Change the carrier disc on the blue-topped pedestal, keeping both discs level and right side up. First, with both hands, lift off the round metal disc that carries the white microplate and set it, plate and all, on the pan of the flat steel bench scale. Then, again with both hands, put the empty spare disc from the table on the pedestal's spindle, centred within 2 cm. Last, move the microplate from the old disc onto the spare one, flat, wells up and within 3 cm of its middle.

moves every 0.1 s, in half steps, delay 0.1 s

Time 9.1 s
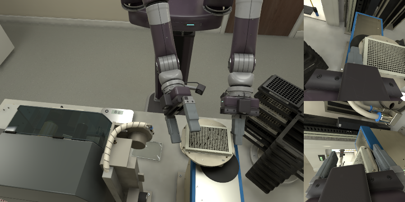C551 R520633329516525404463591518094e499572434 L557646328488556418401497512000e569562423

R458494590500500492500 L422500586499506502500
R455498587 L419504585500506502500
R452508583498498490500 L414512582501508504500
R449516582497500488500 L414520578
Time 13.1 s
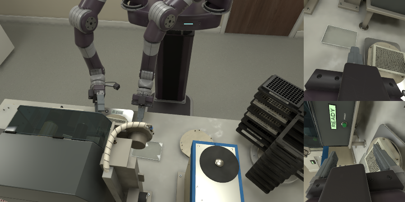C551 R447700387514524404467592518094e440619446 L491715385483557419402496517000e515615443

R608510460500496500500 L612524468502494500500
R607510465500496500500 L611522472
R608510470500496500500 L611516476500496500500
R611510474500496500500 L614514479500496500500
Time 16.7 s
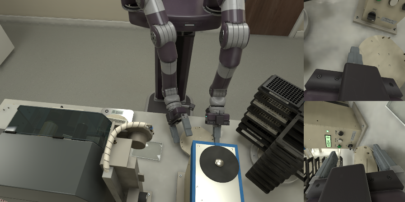C551 R533711364520527406460590517094e512631438 L569723365494561421400497506000e573618415

hold
hold
R519460495 L484470500
R521432493 L485444497
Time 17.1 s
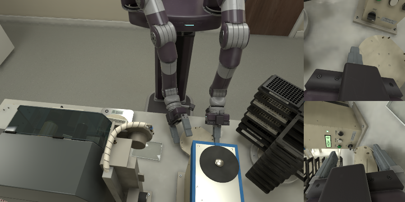C551 R533709364520527406460590517094e513629437 L569722365494561421400497506000e573617415

R524406488 L488418495
R526394488 L489404496
R525382486 L490394494
R525380486 L490392492499504502500
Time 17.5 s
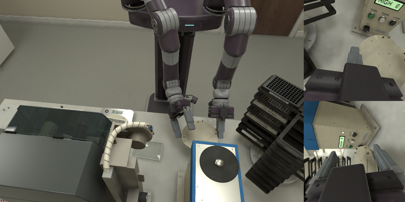C551 R534691363520527406460590518094e514610435 L570704363493561421400497506000e574599415

R525380486 L488390491
R525380486 L488390491
R525378486 L488390493
R525378486 L490390492
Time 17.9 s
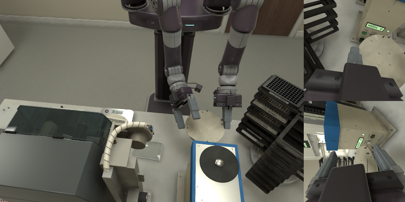C551 R535669361520527406460590518094e513589437 L571682361494561421400497505000e575578420

R525380486e497452513 L489390490e501408531
R524382480 L486392485
R524382470 L485394473
R521388458 L485400460
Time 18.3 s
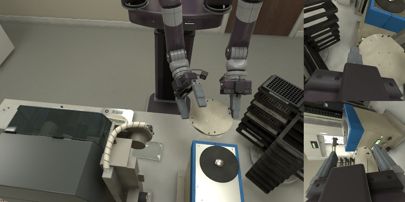C551 R536648357520527406460590517094e510573442 L572661358494561421400497506000e576560427

R519400440 L482410443
R515418425495492487500 L478426425497502503500
R511442409 L475448409
R507464400497494488500 L471468402
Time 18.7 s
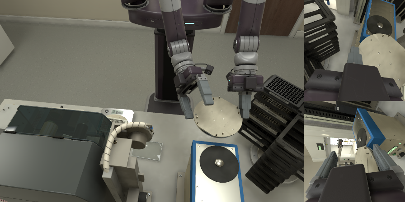C551 R536633342522526406460590516094e506568440 L572647343495561421400497504000e575554429

R505482398 L470484398499504502500
R506488402498494490500 L470492398499502502500
R507492408 L469496405
R505496419497494488500 L470498417
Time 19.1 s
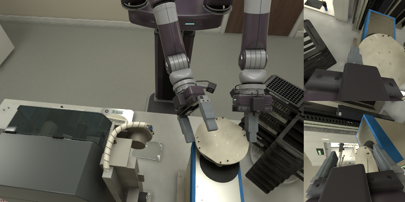C551 R534633319522527406460590516094e503582431 L570647321495562422400497504000e574565420

R508508447 L474508442
R510518473 L477518471
R515520494e504550489 L480522492
R515514505e504534493 L482518502
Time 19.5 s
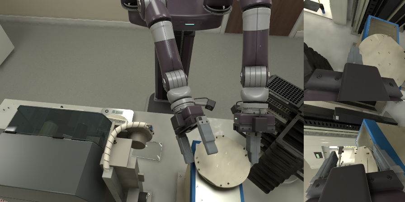C551 R533638310524526406461591516094e502595426 L569652311495562421400497504000e573575415

R516504508e505522495 L481510507497502503500
Re505520497
hold
hold
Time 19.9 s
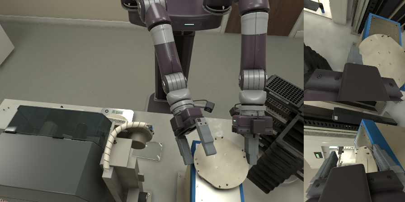C551 R532639311524525406461591515094e502596426 L568653312495561421400497504000e573577415

R507498503 L494496501
R495496505 L505496503
R486494510 L516494507
R477492518 L521492520
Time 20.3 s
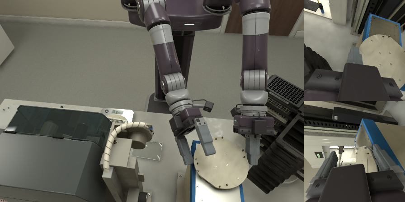C551 R531639311525525407463592514094e501594426 L570653312494561421400496505000e575576415

R483482543 L513484548
R492474572 L503478575
R494468598 L496472596500502500500
R490468607 L486476606500506500500
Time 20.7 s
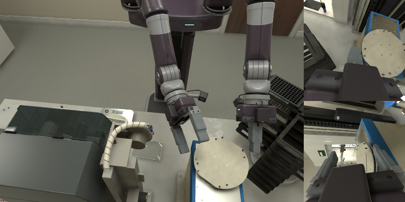C551 R529635324526524406464592514094e500579431 L572649325493560420400496506000e576564421

R474474599 L459490596502516500500
R456480582500502500500 L428508579501526498500
R442490557 L407524551503534497500
R435496536500504500500 L398532530504540499500
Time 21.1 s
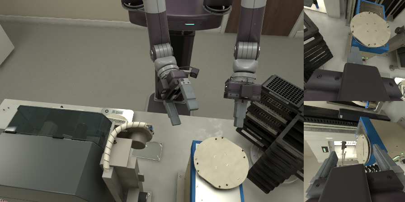C551 R521631342525524406464592514094e496565439 L560650341481561423402497522000e573558427

R434498526 L396536520504542499500
R437498527 L398536520501540498500
R435496530500504500500 L401532523500540498500
R434496532500506500500 L401530525500542500500
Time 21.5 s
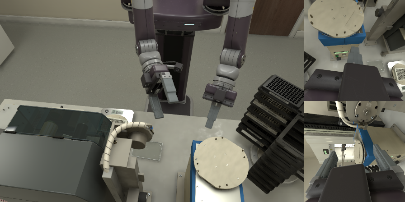C551 R508631347523524406465592515094e489561441 L539657345461562432412498548000e567563424

R432496534500506500500 L404530529502542500500
R431496537500506502500 L406530530501542498500
R431496539500508502500e467480510 L409528534501540498500e484520492
R430496541500510500500 L413528539500540498500
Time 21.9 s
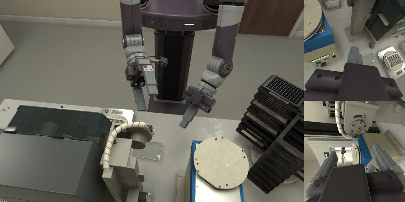C551 R494630355519524405465592516094e482557444 L520664351444564447430498571000e561569421

R431496545500512500500 L416526543500540498500
R429494548500512500500 L416524544500542498500
R428492552500514500500 L420522545500542498500
R426492554500514500500 L423522549500540500500
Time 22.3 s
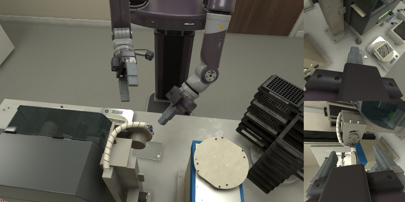C551 R479630364511524404467592519094e476554449 L503669359432564465453499588000e554575419

R426494554500516502500 L426520552501540498500
R427494556500516502500 L428520554500540498500
R427492558498516500500 L430520553500540498500
R425492559498516500500 L430518553500540498500
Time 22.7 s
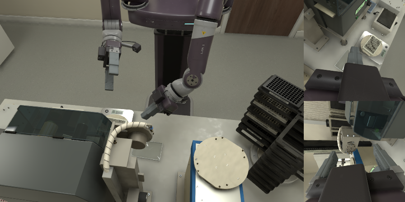C551 R465629376502524403469592523094e469550455 L488674370426566485479499598000e547580419

R425492559500518500500 L430518553500540498500
R425494559500518502500 L432518553500540500500
R429494558500516502500 L436518552498538500500
R435494554500516500500 L442516549498536499500
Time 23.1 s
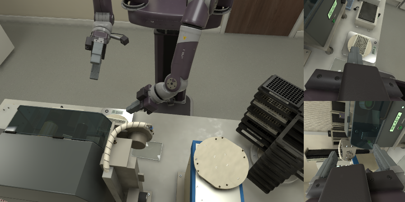C551 R449628388491524403472592526094e462548461 L473678381426566506508499600000e539589420

R447494543500512500500 L452512540498528499500
R460494532500510502500 L468508528500520500500
R479496517 L483504516
L497500505500504502500
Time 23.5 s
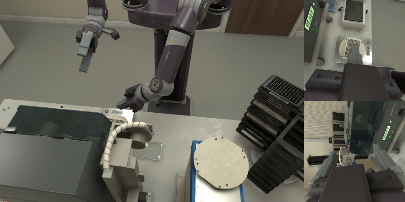C551 R441627395484524404473592528094e459547465 L466680387428567518523500597000e535594421

L502498501
hold
hold
hold
R503496503 L503496503
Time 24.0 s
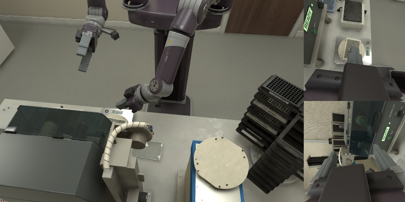C551 R441627395484524404473592528094e458547465 L466680387428567518524500597000e535595421

R505496505 L505496503
hold
hold
hold
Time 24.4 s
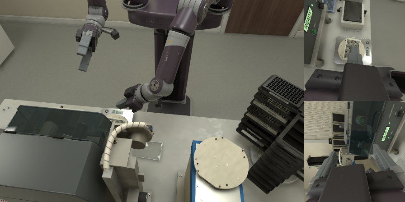C551 R441627395484524404473592528094e459547465 L466680387428567518524500597000e535595421

R502500501
R502508501e499512494 L502506501e500510500
R502520501e496524493 L502522501e500524500
R502534501e495536489 L502536501e500538498
R502530501e496534493 L502530501e500534500
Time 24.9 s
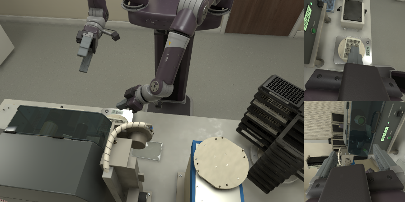C551 R441630395484524404473592528094e458551464 L466684387428567518524500597000e535599421

R502526501e500530498 L502526501e500530500
R503526503e500530498 L502526501e500528500
R503522503e500528498 L503524503e500526500
R502518501e502524500 L503518503e500522500
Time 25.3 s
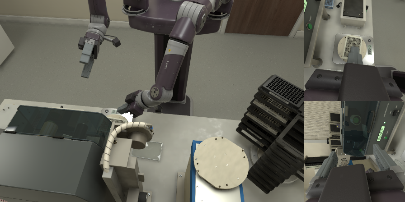C551 R441637395484524404473592528094e458557464 L466690387428567518524500597000e535605421

R502520501e502524500 L502518501e500522502
R503524503e500528498 L502524501e500528500
R503522503e500526498 L502522501e500528500
R502522501e501526498 L502522501e500526500
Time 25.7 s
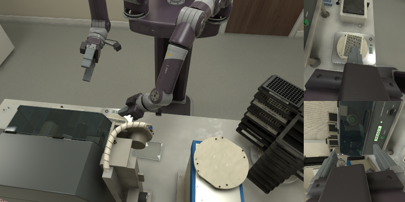C551 R441642395484524404473592528094e458562464 L466695387428567518524500597000e535610421

R502520501e502526500 L502520501e500524500
R502520501e502526500 L503522503e500526500
R502524501e500528498 L502524501e500528502
R502524501e502528500 L502524501e500528500
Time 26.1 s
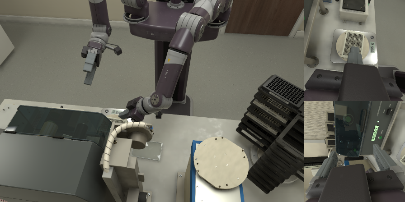C551 R441647395484524404473592528094e458567464 L466700387428567518524500597000e535615421

R502512501e505520505 L502514501e500520502
hold
hold
Re500502498 Le500502500
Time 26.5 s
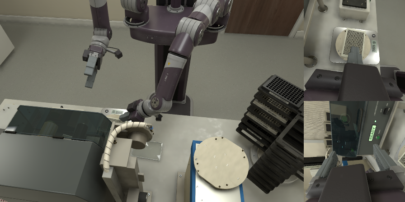C551 R441649395484524404473592528094e459569465 L466702387428567518524500597000e535617421

hold
R502500501 L500500502500500500540
L493514506500500500540
L483530508500500500540
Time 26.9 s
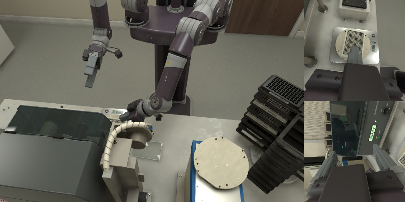C551 R441649395484524404473592528094e458569465 L466703387428567518524500597012e535618421

L478542511498502500540
L478546509498502500540
L480544509498500500527
L481540508
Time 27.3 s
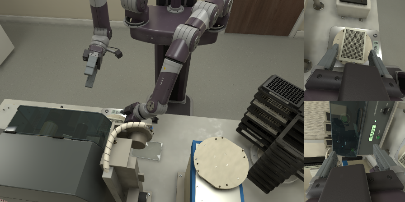C551 R441650395484525404473592528094e458569465 L461712389428567519525500597093e532629422

L485536506
L491532504
L497528503
L499524502
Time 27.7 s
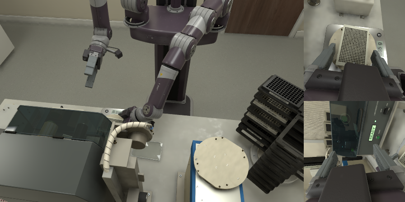C551 R441649395484525404473592528094e458569465 L458720390428567518525500597094e531638424

L499516502
hold
hold
hold
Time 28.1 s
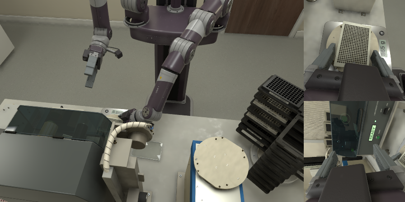C551 R441649395484524404473592528094e458569465 L457723390428567518525500597094e531641424

hold
hold
hold
L504498499
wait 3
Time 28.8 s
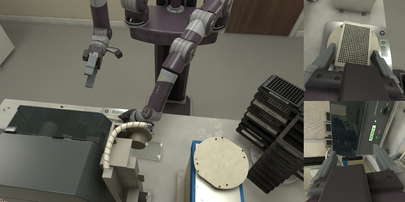C551 R441650395484524404473592528094e458569465 L458723390428567518525500597094e531641424

L501498504500500500493
hold
L502498501500500500493
hold
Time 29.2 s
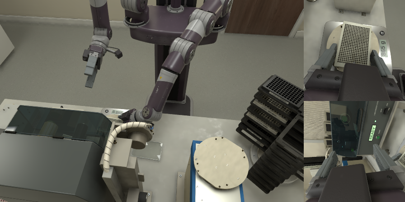C551 R441650395484524404473592528094e458569465 L457723390428567518525500597085e531641424

hold
hold
L502496501500500500493
hold
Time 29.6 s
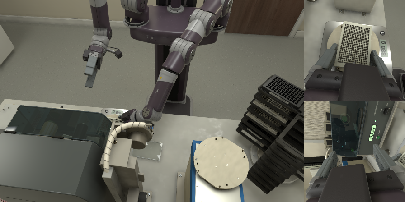C551 R441650395484524404473592528094e458569465 L458723390428567518525500597085e531641424

L503492503
L503478503
L501464504
L503460503
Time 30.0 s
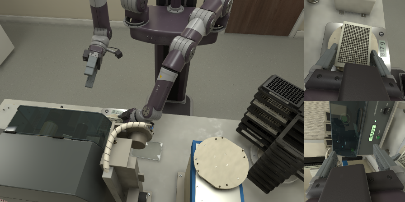C551 R441650395484524404473592528094e458569465 L457719390428567518524501597085e530636424

L503468503
L502482501
hold
hold
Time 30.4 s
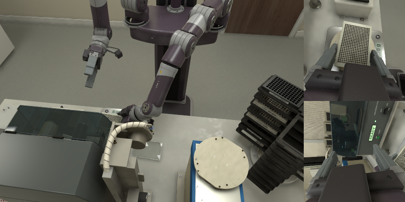C551 R441650395484524404473592528094e458569465 L458715390428567518525500597085e530632423

L522478497500496502500
L543458490500494502500
L564438485500490500500
L576430482500488498500
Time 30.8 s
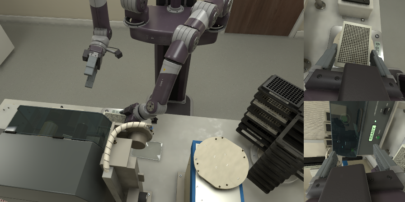C551 R441650395484524404473592528094e458569465 L465708388427567515520501598085e534621421

L583422478500486500500
L585422476502486500500
L584422472502486500500
L583422468502484500500
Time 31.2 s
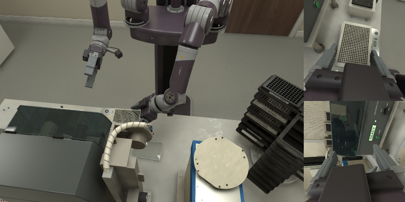C551 R441650395484524404473592528094e458569465 L481693382426567506509501600085e544602421

L584422464500480500500
L583424460500478500500
L582426456502478500500
L581428450502476500500
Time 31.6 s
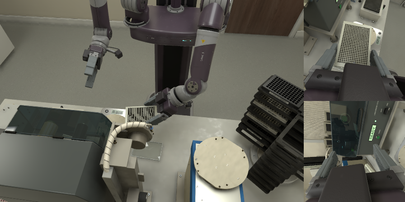C551 R441649395484524404473592528094e458569465 L498677373426567495494500600085e556588423

L580428448500474500500
L580428446500474500500
L580428446500474500500
L580426446500472500500
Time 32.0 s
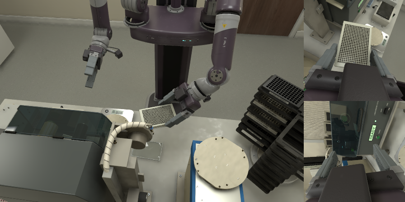C551 R441649395484524404473592528094e458569465 L514663362428567482476500597085e565579426

L580428446500472500500
L581430444498472500500
L580436438498470500500
L580442430500468500500
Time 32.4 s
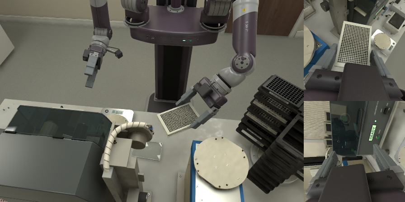C551 R441649395484524404473592528094e458569465 L530649350433567467456500590085e573574429

L578456420500466500500
R500498502 L574468413498466500500
L564488407498464500500
L555502409498466500500
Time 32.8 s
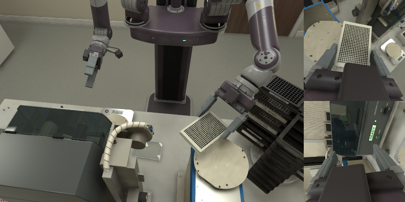C551 R441649395484524404473592528094e458569465 L545642332443567453436499577085e577579424

L539510423498472500500
L528510444498480500500
L514506472498488499500
L504500493
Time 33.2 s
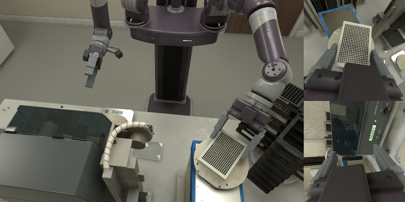C551 R441649395484525404473592528094e458569465 L552645319450567445425500567085e578588419

hold
hold
L500500502
hold
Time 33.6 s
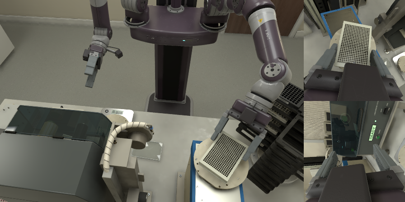C551 R441649395484524404473592528094e458569465 L552645319451567444425500566085e578588419

L500500502
L499500502
hold
hold
